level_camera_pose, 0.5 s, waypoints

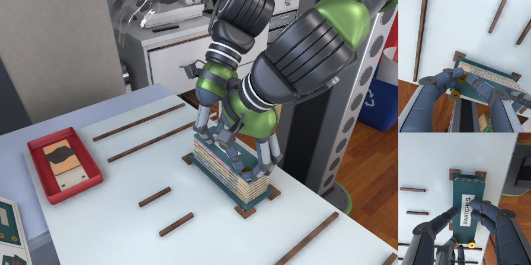R 25 340 449, 0 100 0, 69 0 72, 20, tips 0 -19 146, 12 18 146, -12 18 146. L 71 349 358, 1 100 -1, -78 2 63, 8, tips 0 10 146, 12 -10 145, -12 -22 147. Base. Camera 446, -2 60 80, 100 3 0
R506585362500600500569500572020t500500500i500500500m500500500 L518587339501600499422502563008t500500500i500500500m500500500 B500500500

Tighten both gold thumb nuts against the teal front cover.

Rt500499500i500500501 L518588340502600499422502563000t500498499i500511495
